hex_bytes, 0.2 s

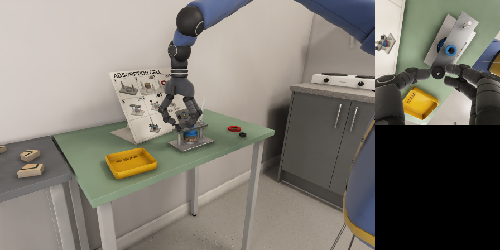R -28 271 776, -1 100 0, 90 0 -44, 29, tips 0 -27 158, 15 25 160, -15 25 160. Base. Camera 359, 0 33 94, 100 -1 0

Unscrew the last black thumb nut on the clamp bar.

8007FE7FA7FF7FFCC9CD7800800800800800800800800800800800800
